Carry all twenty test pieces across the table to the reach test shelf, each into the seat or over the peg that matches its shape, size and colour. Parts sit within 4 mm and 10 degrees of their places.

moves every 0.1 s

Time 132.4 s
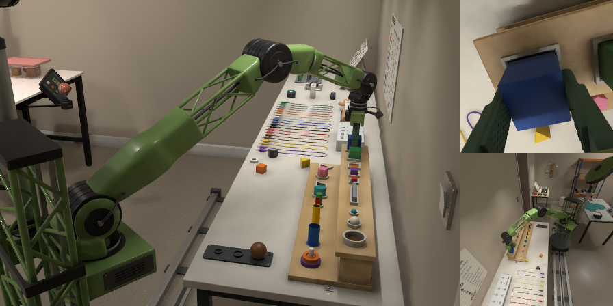C523 R623675691502600501477502403049e532579628

hold
hold
hold
R500500500500500500515
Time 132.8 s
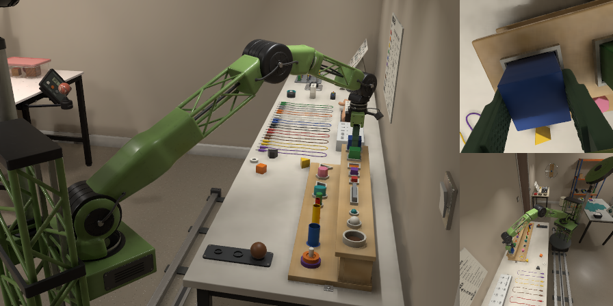C523 R623676691502600501477502403049e532580628

R500500500500500500510
hold
hold
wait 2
R500493500
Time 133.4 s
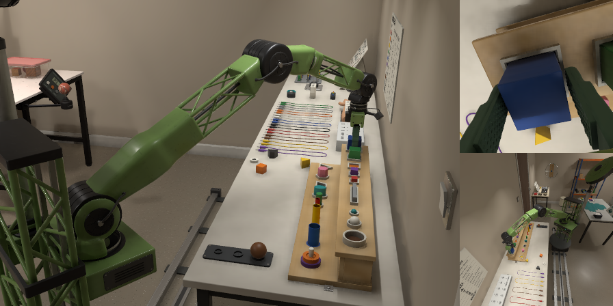C523 R623676691502600501477502403059e532580628

R499484500
R498473501
R495468502500501501503
R486475506500502500503
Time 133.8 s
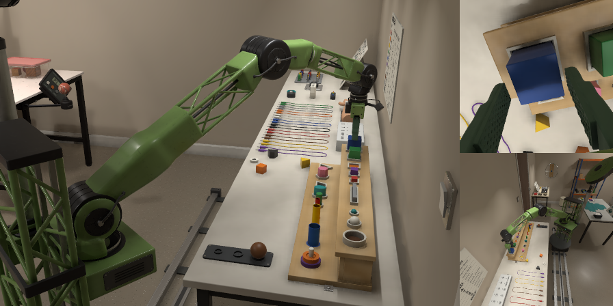C523 R622665691502600501477502403059e530576627

R476488510500503500494
R467504515500505500500
R463515516500507500490
R461523516500508500500
